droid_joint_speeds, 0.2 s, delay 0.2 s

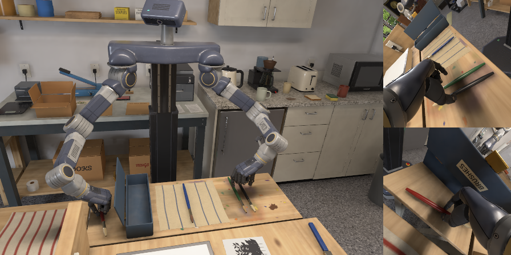R joints 46 57 -65 44 85 -94 -109, 504 -307 20, 0 0 -100, -19 98 0, 3, tips 15 33 124, 16 57 126, 7 45 63, -10 41 57, -22 41 51. L joints 60 58 -79 70 93 -84 -86, 470 271 59, 0 0 -100, 2 100 0, 40, tips 15 -9 124, 15 -85 125, 7 -43 74, -10 -41 66, -22 -39 59. Torso joints 664. Base. Camera 1335 -173 777, -87 21 -44, 21 98 5

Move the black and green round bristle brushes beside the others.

[0.17, 0.27, -0.04, 0.38, 0.13, -0.21, 0.37, 1.00, 0.000, 0.000, 0.000, 0.000, 0.000, 0.000, 0.000, 0.000, 0.000, 0.000, 0.000, 0.000, 0.000, 0.000, 0.000, -0.05, -0.10, -0.06, -0.18, -0.04, 0.12, -0.12, 0.58, 0.000, 0.000, 0.000, 0.000, 0.000, 0.000, 0.000, 0.000, 0.000, 0.000, 0.000, 0.000, 0.000, 0.000, 0.000, 0.002, 0.000, 0.000, 0.00]
